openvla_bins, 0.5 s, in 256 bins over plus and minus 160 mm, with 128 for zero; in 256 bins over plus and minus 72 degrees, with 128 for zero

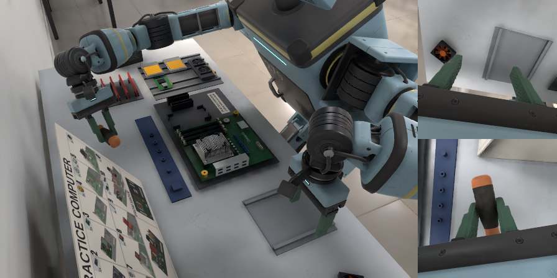R -280 -11 969, 32 88 34, -74 46 -49, 29. L 198 148 704, 2 74 67, -40 -61 68, 79. Base. Camera 732, -2 -75 -66

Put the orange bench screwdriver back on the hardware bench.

113 155 145 129 127 129 2 165 168 117 128 128 128 184 128 128 128
